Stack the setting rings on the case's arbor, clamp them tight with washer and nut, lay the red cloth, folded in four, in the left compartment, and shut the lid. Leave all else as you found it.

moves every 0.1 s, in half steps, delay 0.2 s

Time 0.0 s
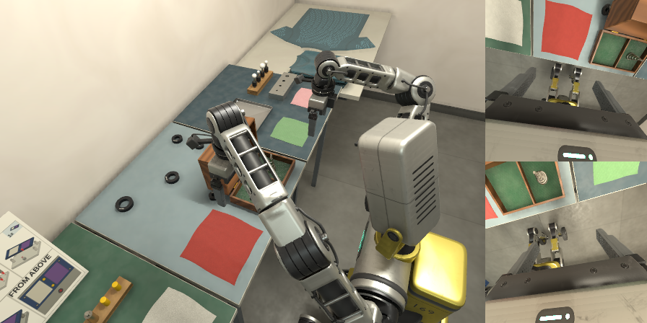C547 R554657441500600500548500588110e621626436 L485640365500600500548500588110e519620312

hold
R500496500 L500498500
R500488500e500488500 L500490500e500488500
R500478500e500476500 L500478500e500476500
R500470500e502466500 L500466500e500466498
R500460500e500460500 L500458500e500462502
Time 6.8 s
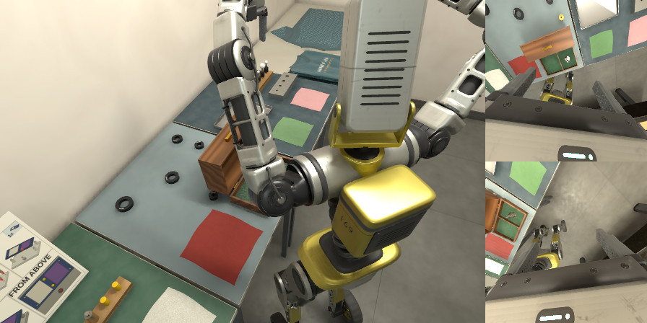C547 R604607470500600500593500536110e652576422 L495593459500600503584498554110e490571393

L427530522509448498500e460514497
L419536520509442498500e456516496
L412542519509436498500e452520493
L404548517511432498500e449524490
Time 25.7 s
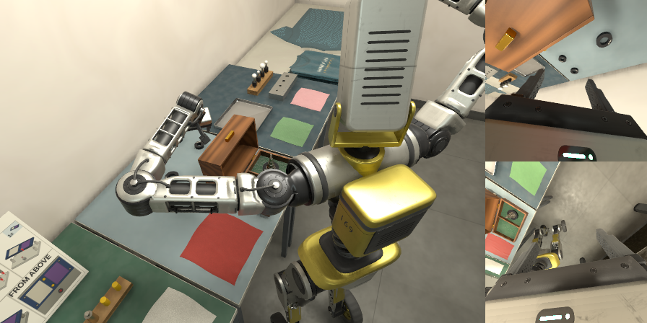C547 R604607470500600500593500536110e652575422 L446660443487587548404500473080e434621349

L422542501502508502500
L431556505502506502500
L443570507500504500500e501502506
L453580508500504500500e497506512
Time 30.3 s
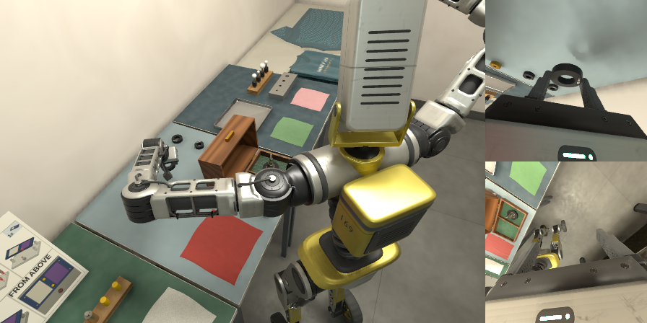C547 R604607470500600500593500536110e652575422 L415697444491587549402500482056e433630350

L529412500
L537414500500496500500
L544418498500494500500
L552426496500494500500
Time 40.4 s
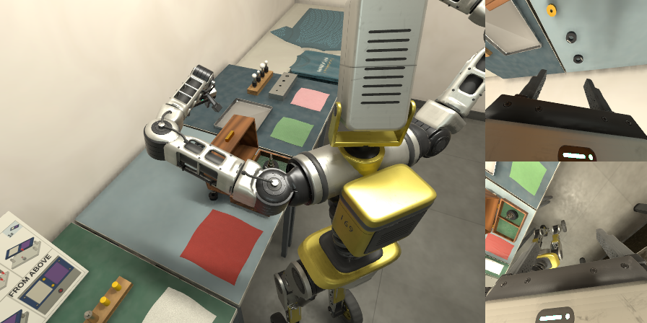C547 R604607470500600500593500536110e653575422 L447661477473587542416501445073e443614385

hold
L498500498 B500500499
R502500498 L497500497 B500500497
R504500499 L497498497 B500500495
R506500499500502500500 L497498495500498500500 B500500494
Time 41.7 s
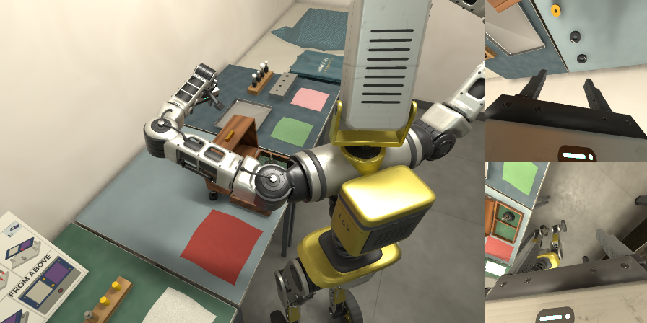C547 R613607466500600500596500529110e658576415 L449661480474586543415501448073e442614387

R505500497500502500500 L473502473500494500500 B500500480
R505500497 L468500470500492500500 B500500479
L464500467498492500500e488498471 B500500478
R502500498 L467500466498492500500 B500500478
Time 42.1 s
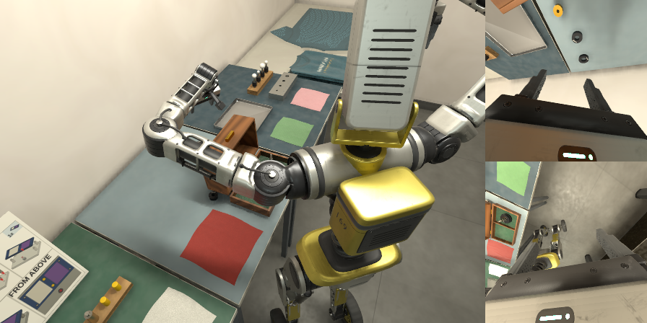C547 R620607462500600500598500522110e662576409 L451661481475586543414501448073e441615389

L467500466500490500500 B500500477
R502500498 L463500465500490500500 B500500476
L461500464500492500500 B500500476
L461500462500492500500 B500500477
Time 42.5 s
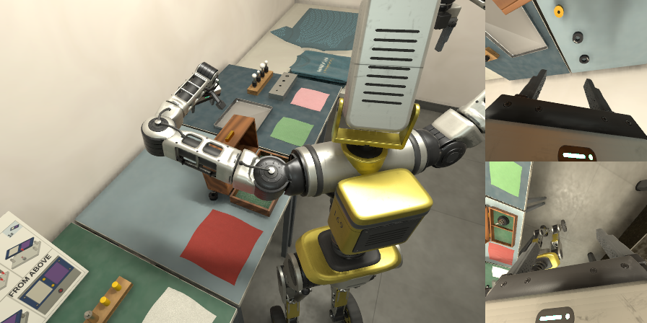C547 R628607458500600500599500515110e665577402 L451661481475587543414501449073e440616391

L461500462500490502500 B500500477
L461500462500490502500 B500500477
L463500463500490500500 B500500477
L461500464500490500500 B500500478
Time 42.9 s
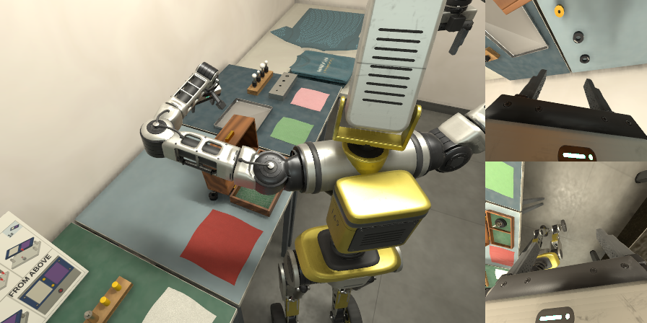C547 R635607453500600500600500507110e668577394 L451661482475586543414500449073e438618391

R498500502 L463500465500492500500 B500500479
L463500465500492500500 B500500479
R498500502 L465500465498492500500 B500500480
R498500502 L466500468498492500500 B500500482
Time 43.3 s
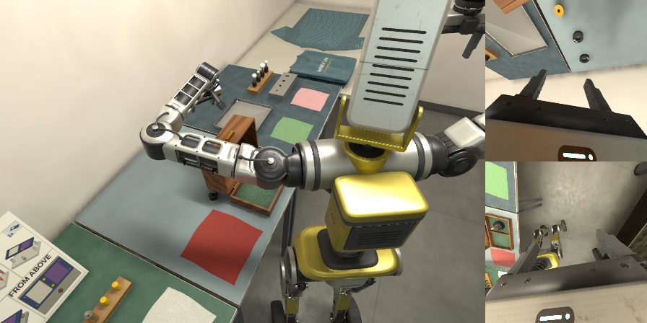C547 R641607448500600500600500500110e670577387 L451661482474586543414500449073e437621392

R497500503 L468500468500492500500 B500500483
R497500503500498500500 L470502470500492500500 B500500484
R497500503 L471500473500492500500 B500500486
R497500505 L475500476500494500500 B500500488
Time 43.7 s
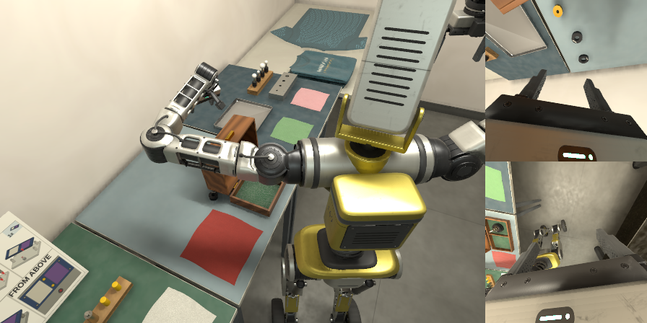C547 R646607443500600500600500494110e671576381 L451661481475587543414500449073e437624392

R495500505 L476500478500494500500 B500500489
R495500505500498500500 L478500481500494500500 B500500491
R495500503 L484500482500496500500 B500500493
R495500503500498500500 L485500484500496500500 B500500495
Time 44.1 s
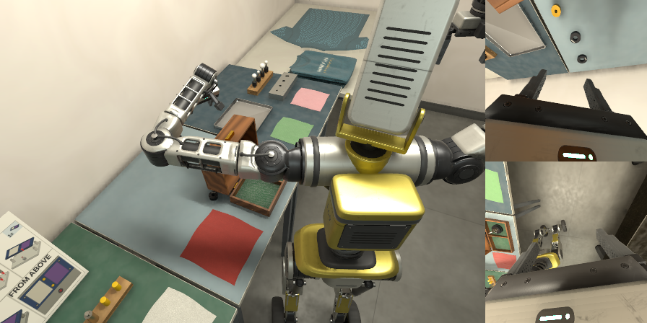C547 R648607441500600500600500491110e671576378 L450661480474587543415500447073e437626391

R495500505 L486500489 B500500497
R495500505500498500500 L490500491500498500500
R495500505 L493500494
R497500503 L495500495
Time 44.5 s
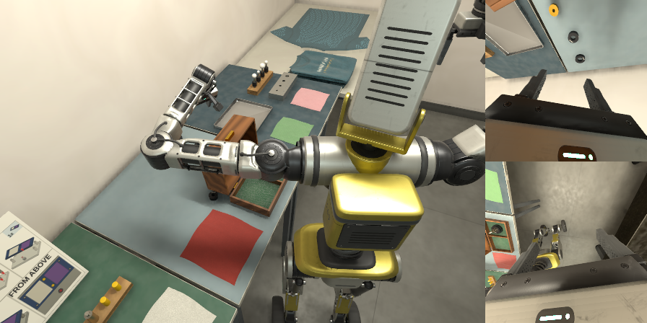C547 R648607441500600500600500491110e671575377 L448661478474587543416501446073e436628390

hold
L500500500500498500500
hold
hold
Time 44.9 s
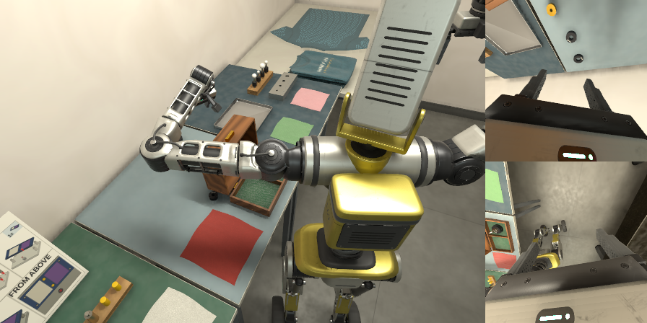C547 R648607441500600500600500492110e670575377 L447661477473587542416501446073e436629388

hold
L483506512
L464512524
L449522535500498500500
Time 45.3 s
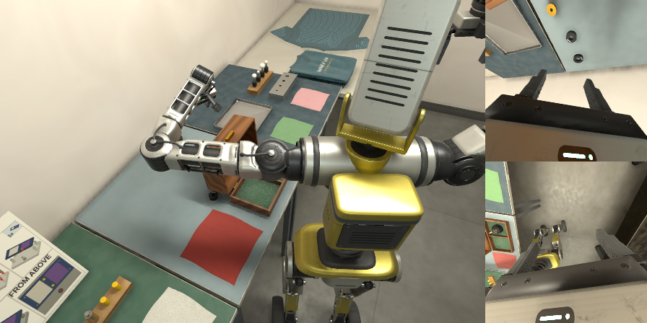C547 R648607441500600500600500492110e670575377 L447661477473587542416501445073e436628389

L441530542
L441538544
L441542542500498502500
L444548538
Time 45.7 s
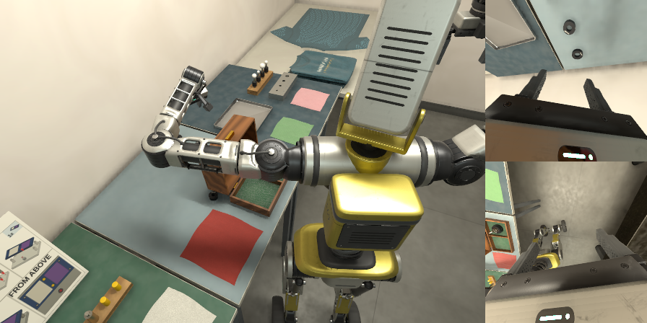C547 R648607441500600500600500492110e670575377 L438665484473587542417501445073e437628392

L448556537
L453560534502498500500
L456566529
L461570526
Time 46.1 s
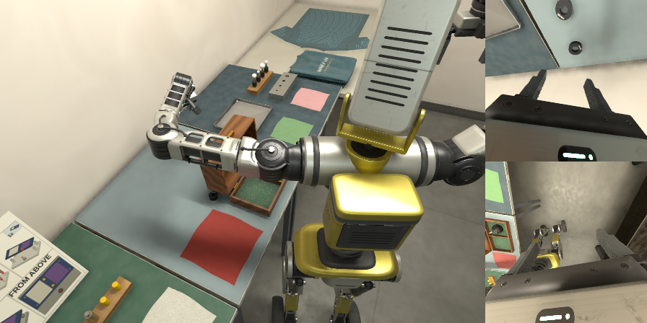C547 R648607441500600500600500492110e670575377 L424676494472587541417500444073e439627399

L466574523
L471578520500498500500e517514541
L476576517e521516542
L483558512
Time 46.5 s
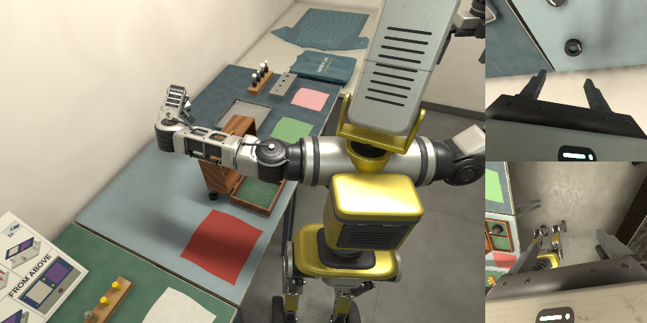C547 R648607441500600500600500492110e670575377 L415692500472587541418500443073e442629407

L490540506
L496520501
hold
hold
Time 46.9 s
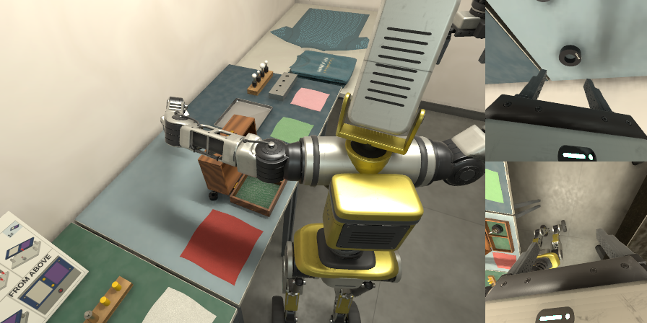C547 R648607441500600500600500492110e670575377 L411705502471587541418500442073e445633415

L500510502502498500503
L500522502502498500496
L500532502
L499536504500500500496
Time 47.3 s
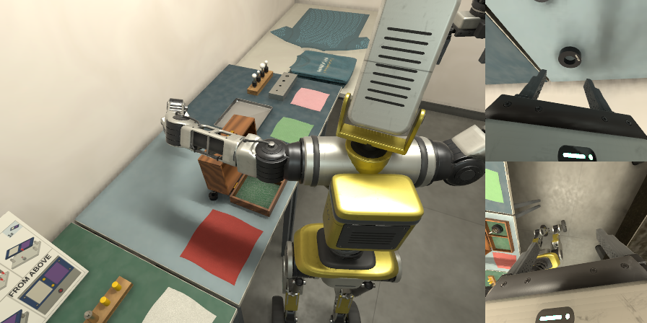C547 R648607441500600500600500492110e670575377 L411706502471586541419500442076e446634415

L497538503
L497536503
L500528502
L500518502
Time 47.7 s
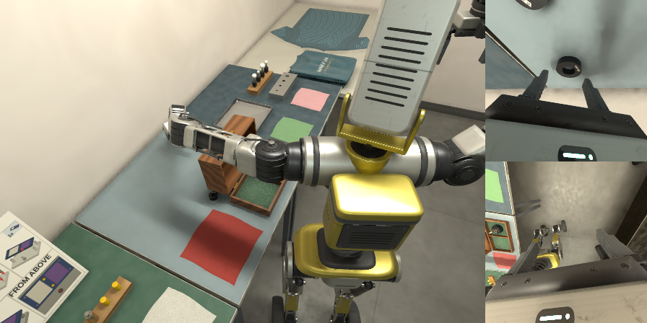C547 R648607441500600500600500492110e670575377 L410714503471586541419500442067e448638418

hold
hold
L500500500
hold
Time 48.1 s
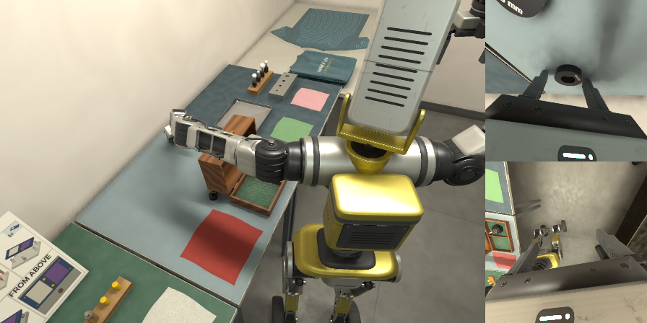C547 R648607441500600500600500492110e670575377 L410719503471586541419500441067e450640420

L500500500500500502491
L498500498
L497500497
hold
hold
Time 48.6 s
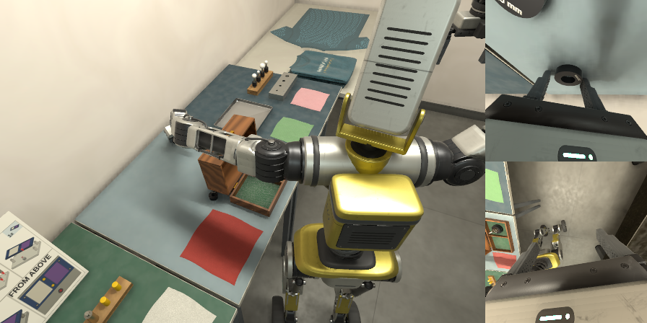C547 R648607441500600500600500492110e670575377 L410719503470586541419500442058e450640420

hold
L500500500500500500460
L500500500500500500460
L500500500500500500460
L500500500500500498490
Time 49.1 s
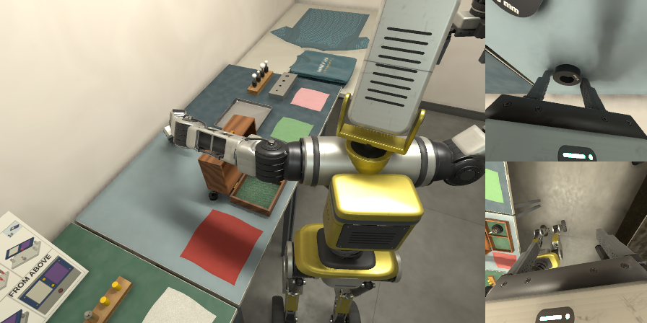C547 R648607441500600500600500492110e670575377 L410719503470586541419499441048e449640420

L500500500500500500490
L500500500500500500490
hold
hold
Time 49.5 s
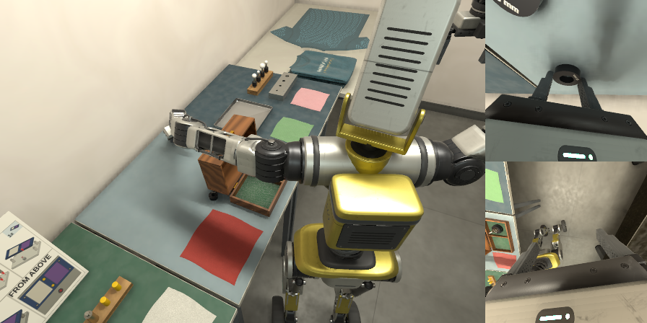C547 R648607441500600500600500492110e670575377 L410719503470586541419500441048e449640420

hold
hold
L500478498
L503452495
L506430491
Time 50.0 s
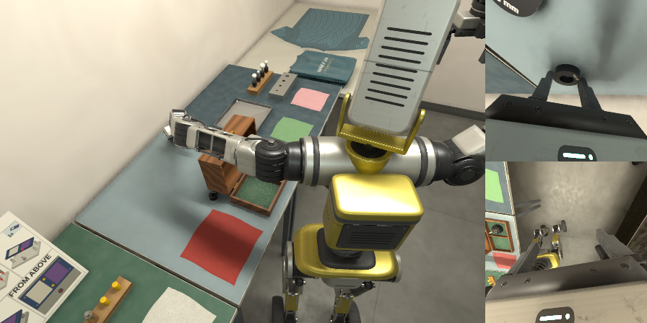C547 R648607441500600500600500492110e670575377 L410718503470586541419500442048e449640420

L512418491
L519416490500502500500
L524418487
L528420484
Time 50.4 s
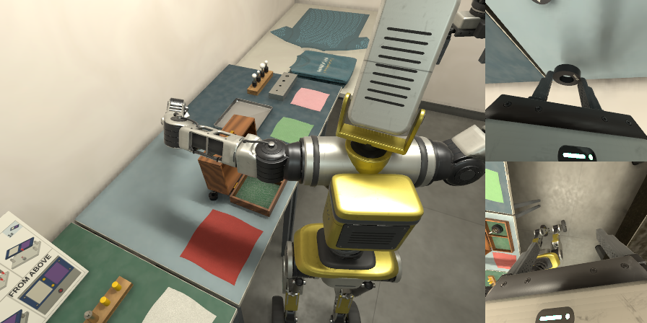C547 R648607441500600500600500492110e670575377 L412702501470586541419500442048e445633413

L532422479498502500500
L536424476
L541428474500502498500
L548434472
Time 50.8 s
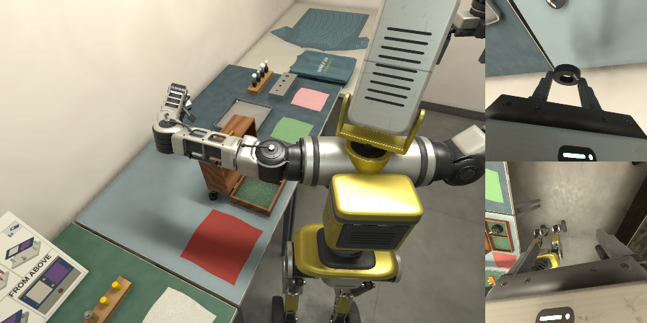C547 R648607441500600500600500492110e670575377 L418685497471586541418499443048e440628404

L551440467500502500500
L556444464500504500500
L560450461
L563454459498502500500
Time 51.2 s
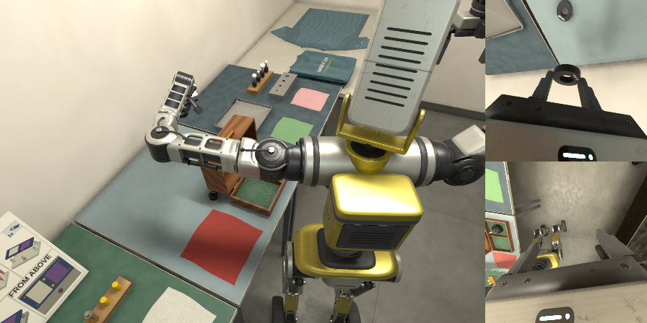C547 R648607441500600500600500492110e670575377 L429671490471586542417500444048e438627396

L563460459498502500500
L550470468
L534484477
L519494490
